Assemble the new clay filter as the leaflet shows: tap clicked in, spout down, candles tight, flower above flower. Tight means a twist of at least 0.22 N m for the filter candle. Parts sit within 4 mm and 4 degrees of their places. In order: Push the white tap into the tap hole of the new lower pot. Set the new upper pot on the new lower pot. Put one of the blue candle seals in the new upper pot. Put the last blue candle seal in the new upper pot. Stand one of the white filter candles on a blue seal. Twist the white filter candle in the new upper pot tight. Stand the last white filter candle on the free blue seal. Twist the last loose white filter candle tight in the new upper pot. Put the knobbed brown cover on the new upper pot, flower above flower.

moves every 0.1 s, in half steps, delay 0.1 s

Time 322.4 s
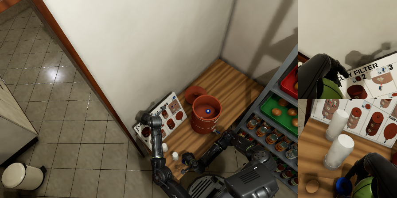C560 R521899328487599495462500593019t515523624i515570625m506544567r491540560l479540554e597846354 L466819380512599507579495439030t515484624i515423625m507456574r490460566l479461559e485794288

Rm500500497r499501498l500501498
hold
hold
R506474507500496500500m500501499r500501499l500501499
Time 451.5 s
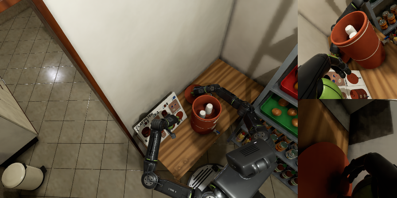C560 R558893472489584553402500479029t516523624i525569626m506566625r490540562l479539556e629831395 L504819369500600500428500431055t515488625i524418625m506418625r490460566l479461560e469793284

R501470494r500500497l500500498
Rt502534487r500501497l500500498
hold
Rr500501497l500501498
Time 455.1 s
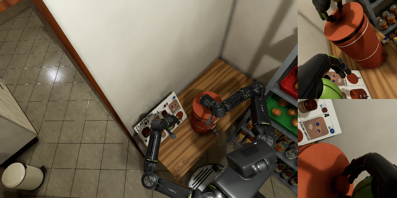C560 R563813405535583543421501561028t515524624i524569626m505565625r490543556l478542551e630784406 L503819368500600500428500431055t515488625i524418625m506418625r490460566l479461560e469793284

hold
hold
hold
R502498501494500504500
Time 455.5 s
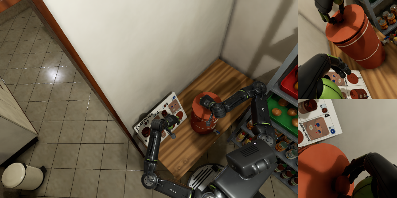C560 R563815405534584543421500562028t515525624i524569626m505566624r490543556l478542551e632783406 L503819368500600500428500431055t515488625i524418625m506418625r490460566l479461560e469793284

R505502504490500509500
R506504507485500513500
R506508507483500514500
R505508504487500510500
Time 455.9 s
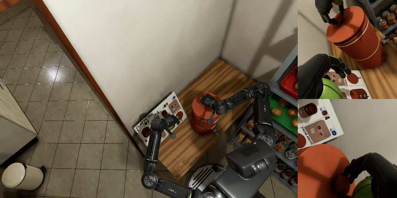C560 R564817406526591533421500562028t514525624i524569626m505566624r490543556l478542551e640785405 L503819369500600500428500431055t515488625i524418625m506418625r490460566l479461560e469793284

R503508499494500504500
R500508496
R498508495
R500504496
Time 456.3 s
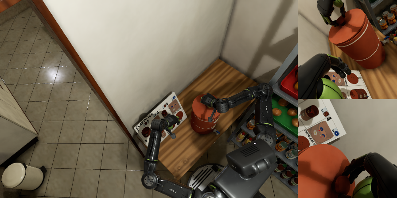C560 R564820407524592531421500562024t514526624i523568625m506563624r490543556l478542551e642787405 L503819368500600500428500431055t515488625i524418625m506418625r490460566l479461560e469793284

R502502496t505534487i498479494m500485495
hold
hold
hold
R500502496t502528491i497483495m500489495
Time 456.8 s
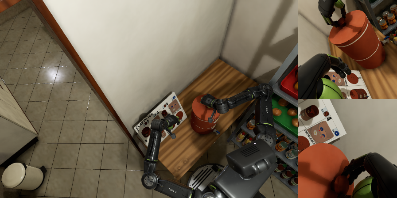C560 R564821407524592531421499562026t515525624i525569626m506563625r490543556l478542551e642787405 L503819368500600500428500431055t515488625i524418625m506418625r490460566l479461560e469793284

Rt501510498i499494499m500496499
Rt500499500i500501500m500501500
Rt500498500i500503500m500503500
Rt500496500i500505500m500505500
Rt501487499i500515499m500517499r500500503l501498502
Rt501482499i499518499m500525499r500499504l501497504
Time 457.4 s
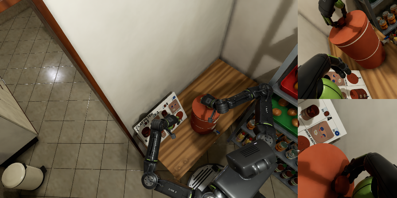C560 R564821407524592531421500562033t514521624i525572626m506567625r490543556l478542551e642788405 L503819368500600500428500431055t515488625i524418625m506418625r490460566l479461560e470793284

Rt500488500i498512499m501517500r500498507l500498504
Rt500495500i499504500m501506500r500499504l500499503
Ri499499500r499501504
R499496497t500501500r500500502l500500502
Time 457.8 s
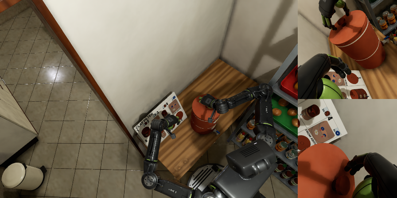C560 R564821406524592531421500562066t515506624i524588625m507587625r490541562l478540555e642788405 L503819368500600500428500431055t515488625i524418625m506418625r490460566l479461560e470793284

R498482495r500500502
R497464492l500500502
R492446488r500499501
R489434484r500499501l501500502
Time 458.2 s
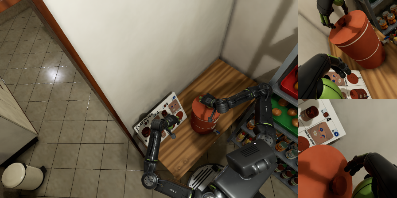C560 R563816406524592531422500562065t515507624i524587625m507587625r490541564l478539557e639785405 L503819368500600500428500431055t515488625i524418625m506418625r490460566l479461560e470793284

R487420484r500499501e471454501
R486416481r500500501e476436496
R488424482r500500501l500500501e482436492
R492442483e489448491
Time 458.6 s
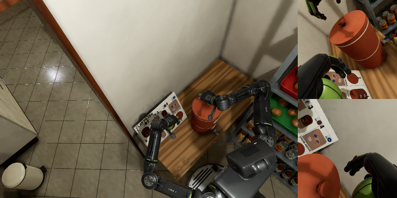C560 R560800403524592531421500562065t515507624i524587625m507587625r490540566l479539559e634773404 L503819368500600500428500431055t515488625i524418625m506418625r490460566l479461560e469793284

R498468490e493474495
Re500494500
hold
hold
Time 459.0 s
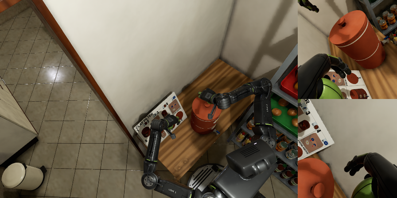C560 R560794401524592531421500562065t515507624i524587625m507587625r490540566l479539559e633769404 L503819368500600500428500431055t515488625i524418625m506418625r490460566l479461560e470793284

hold
hold
hold
hold
